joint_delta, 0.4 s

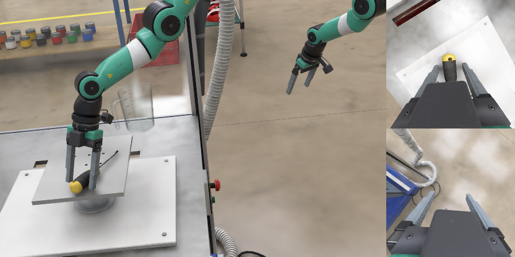R joints -1 -24 87 -1 -39 2, 193 -198 814, 39 0 -92, 0 -100 0, 80. L joints 83 39 31 -10 -52 43, 28 707 916, -10 34 -94, 86 51 9, 59. Torso joints 470. Base. Camera -1008 979 1609, 75 -44 -49, -55 -83 -10

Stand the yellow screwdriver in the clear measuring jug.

R500500499500500500500 L501496507501497498441 B500500500
